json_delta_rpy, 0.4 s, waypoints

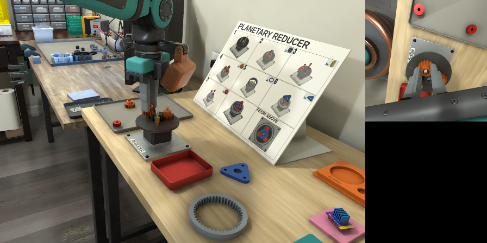R 475 281 102, 0 -1 -100, 81 59 0, 19. Camera 255 -378 394, 39 81 -43, 91 -41 5

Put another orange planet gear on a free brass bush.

{"arm": {"position": {"x": -0.7, "y": 0.8, "z": -11.8}, "rotation": {"roll": 0.3, "pitch": 0.1, "yaw": 0.0}, "grip": 0.00}}
